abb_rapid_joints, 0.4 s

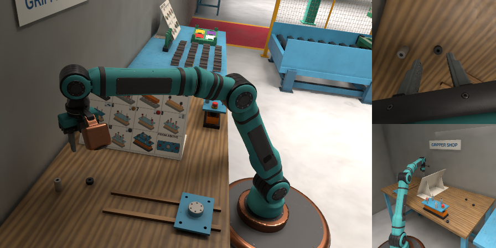R joints -18 26 61 0 93 -108, 871 267 145, -1 -1 -100, -80 -60 1, 42. Base. Camera 623 1075 745, -9 -85 -52, -99 4 11
MoveAbsJ [-18.3,26.4,60.8,-0.3,93.0,-108.4], vmax, fine, tool0;
g_MoveTo 42.4;
Set_base [0.0,0.0,0.0];

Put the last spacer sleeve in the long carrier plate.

MoveAbsJ [-20.8,35.5,51.4,-0.2,92.8,-105.6], vmax, fine, tool0;
Set_base [0.0,0.2,0.0];
